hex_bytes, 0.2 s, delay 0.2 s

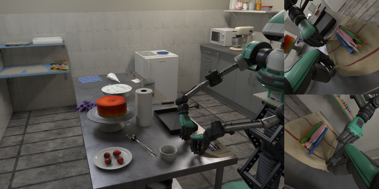R 251 734 1280, -13 99 -7, 32 -3 -95, 0, tips 13 37 125, 21 49 125, 4 50 126, -13 47 122, -28 49 109. L 295 738 1128, -15 99 -2, 30 3 -95, 0, tips 15 -42 122, 21 -57 124, 4 -56 124, -12 -53 122, -27 -56 110. Base. Camera 1594, 0 34 94, 100 1 0

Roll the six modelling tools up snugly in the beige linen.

800800800800800800FFF800800800800800800800800800800800800800800800800800800800800800FF3800800800800800800800800800800800800800800800800800800
